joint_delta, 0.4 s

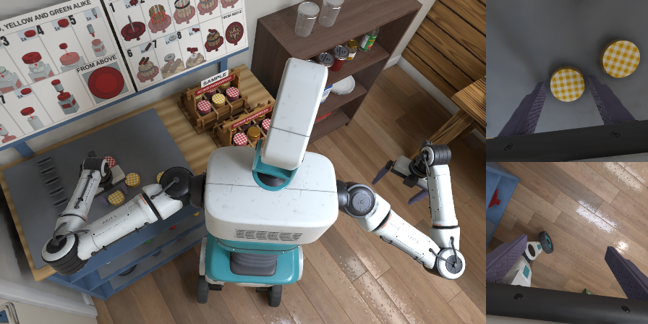R joints -60 56 82 132 -91 113 -141, 190 -484 1007, 0 0 -100, -50 -86 0, 128. L joints 94 130 -116 125 72 -70 39, 160 531 854, 4 4 -100, 65 -76 0, 70. Torso joints 404. Base. Camera -311 116 2054, 48 -5 -88, 4 -100 8

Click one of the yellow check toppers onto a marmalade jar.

L501491480494490515512495 B500500500
